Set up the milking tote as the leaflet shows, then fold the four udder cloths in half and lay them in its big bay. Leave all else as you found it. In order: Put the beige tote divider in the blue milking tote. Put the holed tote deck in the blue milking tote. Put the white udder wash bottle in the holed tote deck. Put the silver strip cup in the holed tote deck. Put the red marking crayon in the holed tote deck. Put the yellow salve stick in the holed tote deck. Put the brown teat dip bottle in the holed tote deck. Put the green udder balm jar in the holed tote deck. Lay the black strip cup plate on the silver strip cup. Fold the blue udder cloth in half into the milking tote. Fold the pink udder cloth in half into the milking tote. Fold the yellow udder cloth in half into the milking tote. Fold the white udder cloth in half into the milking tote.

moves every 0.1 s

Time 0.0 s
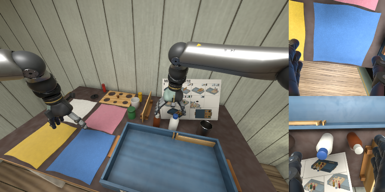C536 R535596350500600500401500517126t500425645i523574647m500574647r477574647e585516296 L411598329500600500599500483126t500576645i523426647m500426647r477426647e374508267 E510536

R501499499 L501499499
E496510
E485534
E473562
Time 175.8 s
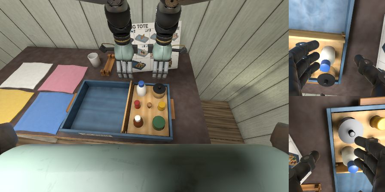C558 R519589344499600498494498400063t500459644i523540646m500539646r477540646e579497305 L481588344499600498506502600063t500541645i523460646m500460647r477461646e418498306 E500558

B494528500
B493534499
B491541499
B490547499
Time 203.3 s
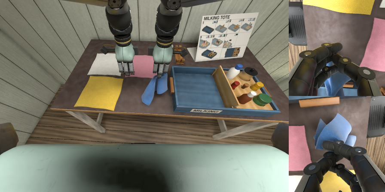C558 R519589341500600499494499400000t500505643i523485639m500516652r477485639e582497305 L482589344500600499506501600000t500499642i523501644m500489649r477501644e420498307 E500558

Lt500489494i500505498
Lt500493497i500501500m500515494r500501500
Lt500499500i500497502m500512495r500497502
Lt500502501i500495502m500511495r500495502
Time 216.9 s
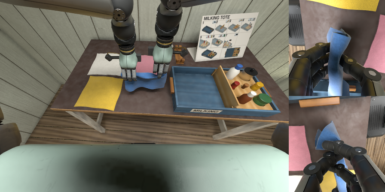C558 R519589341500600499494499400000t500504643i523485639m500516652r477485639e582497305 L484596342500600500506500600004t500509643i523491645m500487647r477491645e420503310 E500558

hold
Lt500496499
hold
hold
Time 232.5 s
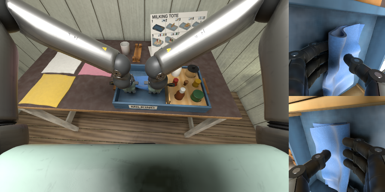C558 R516623347503584554496555416024t500479645i523520647m500520646r477520647e566512317 L481625350503584554505445584027t500523645i523478647m500478647r477478647e422517317 E500558

R500497488t500489500i500510500m500511500r500510500 L499497486t500509500i500491500m500491500r500491500
R500498488i500507500r500507500 L499496487
R500498490m500504500 L500497489
R500498493 L501497492
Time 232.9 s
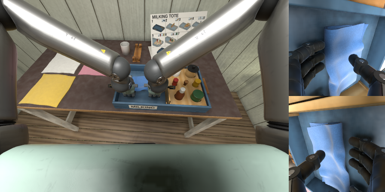C558 R516622343504584555496555416044t500469645i523530647m500530647r477530647e565511317 L481624345503584554505445584044t500531645i523470647m500470647r477470647e423516317 E500558

R500498495 L501498495
hold
hold
R500495500498501500500i500501500r500501500 L500494499497500501500
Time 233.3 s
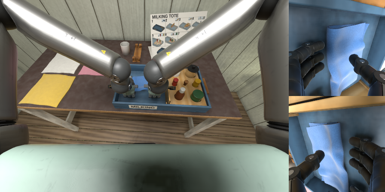C558 R516622342504584554496555416045t500468645i523530647m500530647r477530647e564510316 L481624344503584554505445584045t500532645i523469647m500469647r477469647e423515317 E500558

R500488501495501500500t500499500i500502500m500502500r500502500 L500487500494500501500t500502500i500499500m500499500r500499500e493488493
R501480502490500501500t500498500e523487491 L500478503490500501500i500498500m500498500r500498500
R501475504486500502500 L501472506487500501500i500499500m500499500r500499500
R502476508485501502500t500496500i500503500m500503500r500503500 L501473510485500501500t500503500i500497500m500497500r500497500
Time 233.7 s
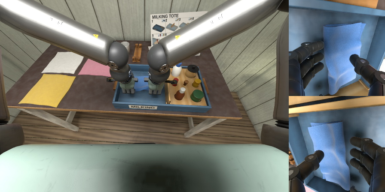C558 R516615343503590543495543410048t500467645i523532647m500532647r477532647e573505313 L481616345502591542506457590047t500533645i523468647m500468647r477468647e419509313 E500558

R503480513484501501500t500499500i500501500m500501500r500501500 L501477514484500501500t500501500i500499500m500499500r500499500
R504483517484501501500t500496500i500504500m500504500r500504500 L502481518483501501500t500505500i500496500m500496500r500496500
R504483520483501501500t500499500i500502500m500501500r500502500 L502482521483501501500t500501500i500499500m500499500r500499500
R505484521483501501500t500495500i500505500m500505500r500505500 L502483522483501501500t500505500i500496500m500496500r500496500
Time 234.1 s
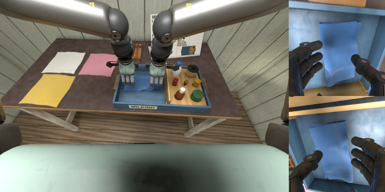C558 R517607350502598519493519402053t500464645i523535647m500535646r477535647e579505311 L481607353501598519507481598052t500536645i523466647m500466647r477466647e419506312 E500558

R505485519484502501500t500499500i500501500m500501500r500501500 L502484521484501501500t500501500i500499500m500499500r500499500
R504488514488502501500t500495500i500504500m500504500r500504500 L502487516487501501500t500505500i500496500m500496500r500496500
R502491509492501501500t500496500i500504500m500504500r500504500 L501490510492501500500i500496500m500496500r500496500
R501496503496500501500 L500495503496500500500t500504500i500496500m500496500
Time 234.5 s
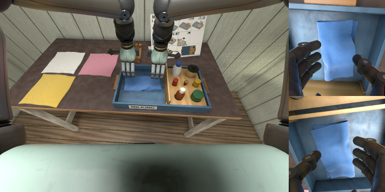C558 R519602356500600500491500400060t500461645i523538647m500538646r477538647e575505312 L482602359500600499509501600059t500539645i523463647m500463647r477463647e427506313 E500558

R500498500i500502500r500502500
L500499499
Lr500499500
hold
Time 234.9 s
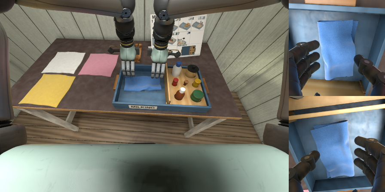C558 R519602356500600499491499400063t500459645i523540647m500540646r477540647e575505312 L482601360500600498508502600063t500541645i523461647m500461647r477461647e428507314 E500558

B503504500
B507511500
B512520500
B517528500
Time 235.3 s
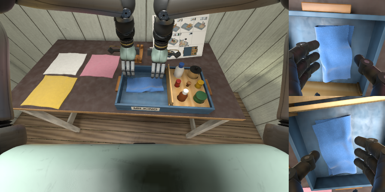C558 R518602357499600499491499400063t500459645i523540647m500540646r477540647e576506312 L481601360499600498508502600063t500541645i523461647m500461647r477460647e429507314 E500558

B522535500
B526542500
B529548500
B532552500
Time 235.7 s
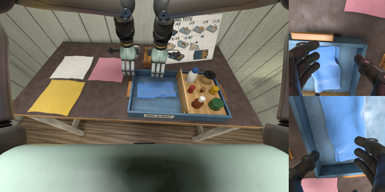C558 R519602357499600499491499400063t500459645i523540647m500540646r477540647e578506311 L482601360499600498508502600063t500541645i523461647m500461647r477460647e431507312 E500558

B534555500
B535557500
B536558500
B537559500
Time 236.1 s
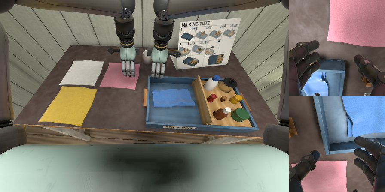C558 R519602357500600499491499400063t500459645i523540647m500540646r477540647e578506310 L482601360500600498508502600063t500541645i523461647m500461647r477460647e431507312 E500558

B536558501
B533554501
B532551500
B528546500
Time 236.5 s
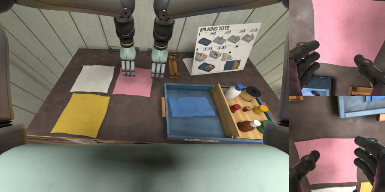C558 R519602356500600499491499400063t500459645i523540647m500540646r477540647e579505310 L482601360500600498508502600063t500541645i523461647m500461647r477460647e431506312 E500558

B525542500
B521534500
L501499498 B517526500
R503499498500500500500 B512519500
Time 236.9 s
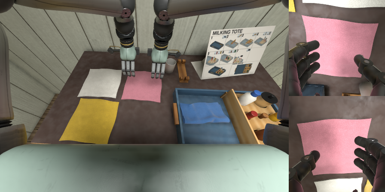C558 R519602356500600499491499400063t500459645i523540647m500540646r477540647e577505311 L482601360500600498508502600063t500541645i523461647m500461647r477460647e430506313 E500558

B506511500
hold
hold
hold
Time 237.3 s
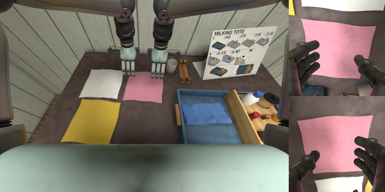C558 R519601356500600499491499400063t500459645i523540647m500540646r477540647e575505312 L482601360500600498508502600063t500541645i523461647m500461647r477460647e428506314 E500558

hold
hold
hold
hold
